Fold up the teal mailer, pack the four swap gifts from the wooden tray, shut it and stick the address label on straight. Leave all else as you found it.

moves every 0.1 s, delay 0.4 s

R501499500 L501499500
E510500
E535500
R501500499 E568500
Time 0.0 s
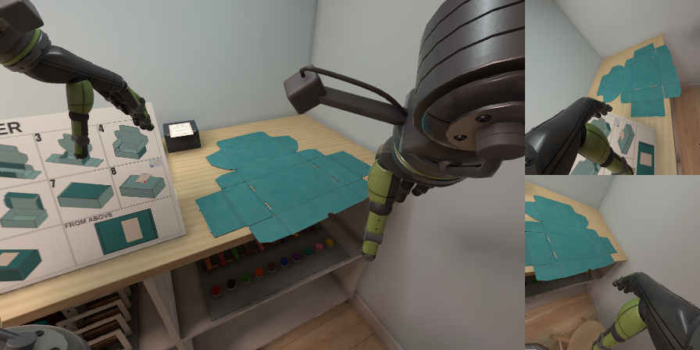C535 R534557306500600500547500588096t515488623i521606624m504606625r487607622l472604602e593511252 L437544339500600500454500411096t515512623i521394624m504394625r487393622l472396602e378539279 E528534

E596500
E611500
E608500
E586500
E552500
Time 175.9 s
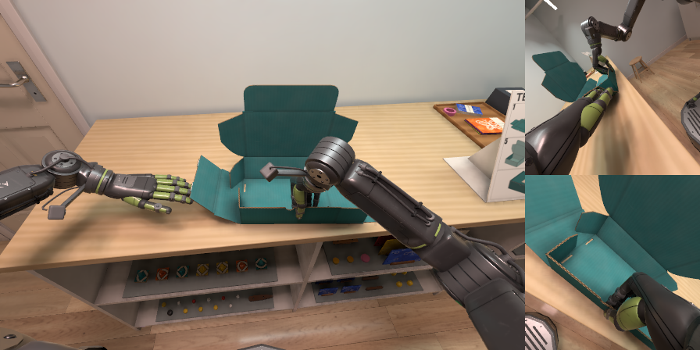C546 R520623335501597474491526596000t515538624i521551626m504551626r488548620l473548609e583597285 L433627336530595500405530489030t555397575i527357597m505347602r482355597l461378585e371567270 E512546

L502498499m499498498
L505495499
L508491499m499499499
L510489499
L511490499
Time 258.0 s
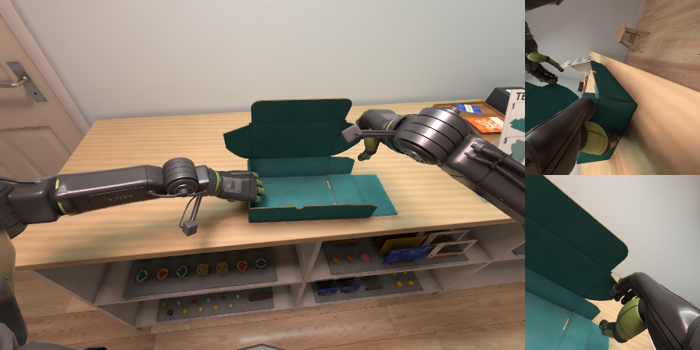C546 R556590359502594534505466594044t515517624i521576626m504576625r487577622l472579609e612575274 L487630352512584552401508510006t514458623i521437625m504437624r487439621l472438609e391576301 E512546

Lt502493498
hold
L498509499t502490497i500503499m500501500
L498506499t502490496
L499503499t501495499i500502500
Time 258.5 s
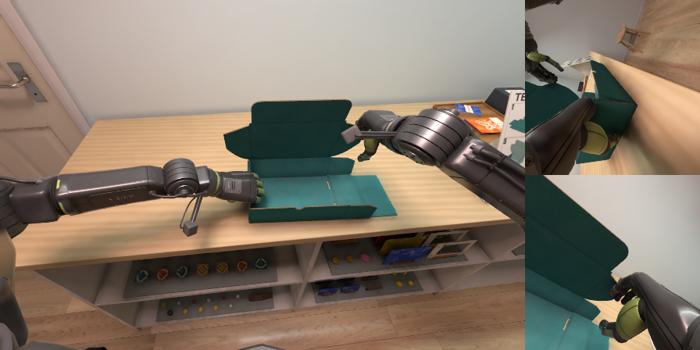C546 R556590359502594534505466594044t515517624i521576626m504576625r487577622l472579609e612575273 L487631352512584552401508510006t514459623i521437625m504437624r487439621l472438609e391576301 E512546

L499500499t500501500i500501500m500500499r500501500
L500498499t500503500i500498500m500498500r500498500l500498500
L501496499t500504500i500496500m500496500r500496500l500496500
L502495499t500501500i500499500m500499500r500499500l500499500
L503495499t500501500i500500499m500498500r500498500l500498500
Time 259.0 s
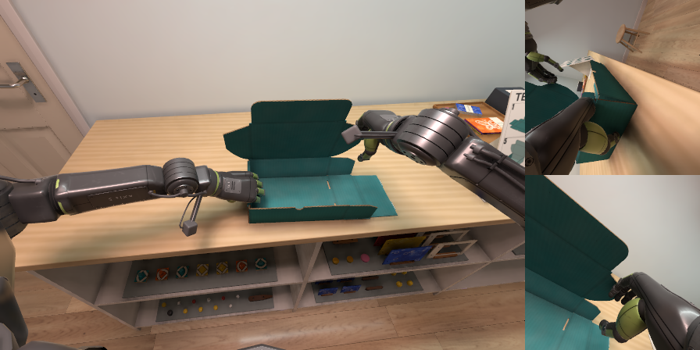C546 R556590359502594534505466594044t515517624i521576626m504576625r487577622l472579609e612575273 L487631351512585552401508510006t514458623i521437625m504437624r487439621l472438609e391576301 E512546

L502496499t499502499i500499499m500497500r500497500l500497500
Lt499502499r500497500
Li500499500m500501500
Lm500504500
Li500501500
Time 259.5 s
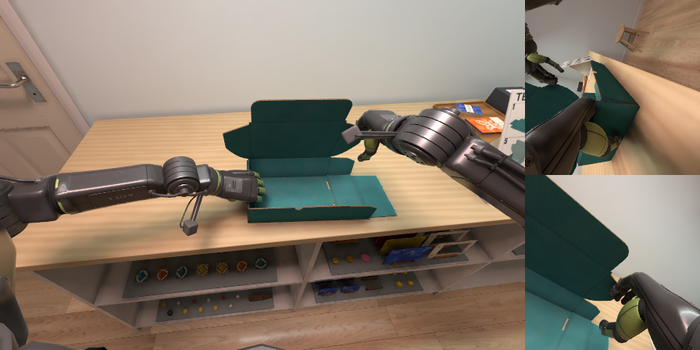C546 R556590358502594534505466594044t515517624i521576626m504576625r487577622l472579609e612575273 L488629351511584553401507510015t515463624i521433625m504435624r487437622l472435609e391576300 E512546

Lt499498500
Li500502500
hold
Lt499496499m500502499
hold
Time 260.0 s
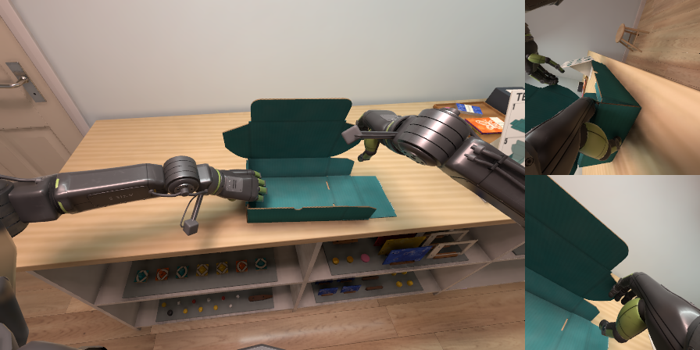C546 R556590358502594534505466594044t515517624i521576626m504576625r487577622l472579609e612575273 L488629351511584553401507510020t514467624i521430625m504434625r487434622l472432609e391576301 E512546

L500498498t500496499i500502499m500502499
Lt500496499m500502499
L500499499t500496499
Lt500496499m500502499
L500499499
Lt500496499i499501500
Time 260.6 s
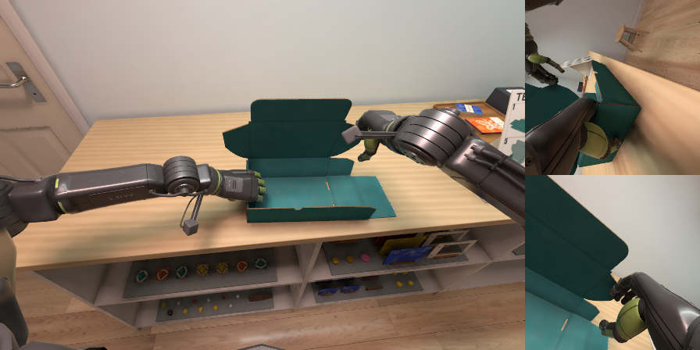C546 R556590358502594534505466594044t515517624i521576626m504576625r487577622l472579609e612575273 L488629351511584553401507510018t514466624i521431625m504435624r487434622l472432609e391576300 E512546

L500500499m501502499
L500501499
L500502498
L500502498
L500501499i501500500m500503500
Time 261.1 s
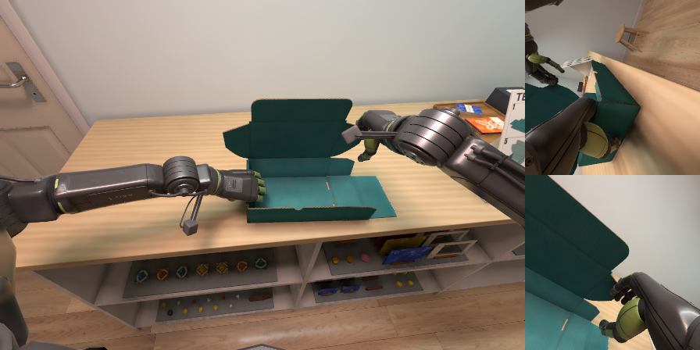C546 R556590358502594534505466594044t515517624i521576626m504576625r487577622l472579609e612575273 L488629351511584553401507510016t514465624i521432624m504435624r487434622l472432609e391576300 E512546

L499502500
Lt501497499
L499503499
L499504500i500503500m499501499
L499504500i500504500
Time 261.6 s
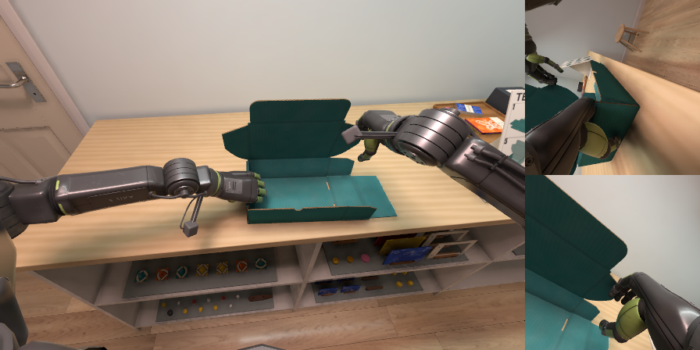C546 R556590358502594534505466594044t515517624i521576626m504576625r487577622l472579609e612575273 L488630351511584553401507510016t513464623i520432625m504436624r487434622l472432609e391577300 E512546

Lt501498500
Lt501499500m500501500
Li500502500
Li500502500
Lt502498500m501499501r500505500l500505500
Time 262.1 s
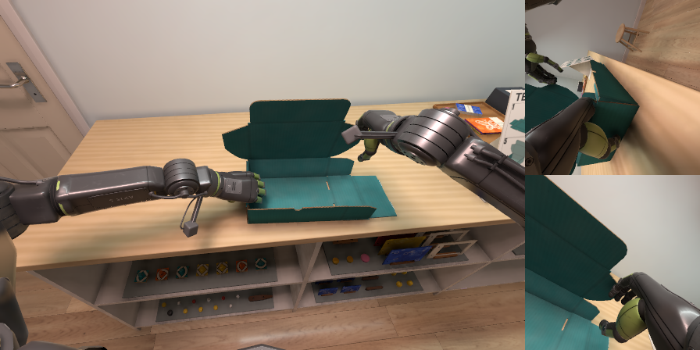C546 R556590358502594534505466594044t515517624i521576626m504576625r487577622l472579609e612575273 L488630352512584553401507510014t514464623i521434625m504436624r487434622l472432609e391577300 E512546

L498504499t503486495i499507498m501502500
Lt504475490i499513496m501505499
L498504499t504473487i499514495m500506497
L498504499t504475488i499512496m500506498r500502500l500502500
L499504499i500512496
L499505499r500502500
